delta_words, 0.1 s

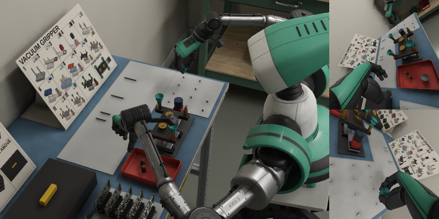R 83 1097 1477, -4 99 10, -92 0 -40, 6, tips 16 36 123, 24 57 125, 6 56 125, -10 43 56, -22 42 51. L -101 999 979, -16 99 -3, 15 0 -99, 35, tips 15 -22 124, 24 -71 125, 6 -71 125, -10 -40 66, -22 -39 60. Base. Camera 1169, 0 66 75, 100 0 0

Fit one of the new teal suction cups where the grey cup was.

R left 1 up 24 near 50 tipaway 0 close 6t501513495i498494498m500493497r500499500l501500500 L right 0t499500500i500499500r500500500l500500500 B500500500
